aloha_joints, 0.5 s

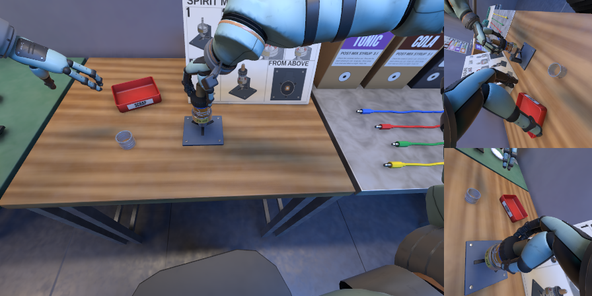R joints 114 61 -96 112 -115 54 -144, 513 -65 145, 0 0 -100, 83 56 1, 47, tips 12 8 104, 19 67 105, 4 69 106. L joints 68 52 -24 81 -120 108 77, 585 210 164, 33 -2 -94, 16 99 4, 81, tips 13 10 103, 18 -89 104, 3 -90 105. Torso joints 221. Base. Camera 149 -19 454, 55 -17 -82, -24 -97 4
[1.195, 0.904, -0.422, 1.411, -2.099, 1.889, 1.338, 1.00, 0.013, 0.010, 0.103, 0.018, -0.089, 0.104, 0.003, -0.090, 0.105, 1.994, 1.066, -1.669, 1.963, -2.009, 0.949, -2.511, 0.58, 0.012, 0.008, 0.104, 0.019, 0.067, 0.105, 0.004, 0.069, 0.106, 0.221, 0.000, 0.000, 0.000]

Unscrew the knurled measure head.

[1.194, 0.905, -0.422, 1.410, -2.098, 1.889, 1.337, 1.00, 0.013, 0.010, 0.103, 0.018, -0.089, 0.104, 0.003, -0.089, 0.105, 2.057, 0.997, -1.708, 1.992, -2.209, 1.169, -2.131, 0.81, 0.013, 0.000, 0.104, 0.018, 0.077, 0.106, 0.004, 0.078, 0.105, 0.221, 0.000, 0.000, 0.000]
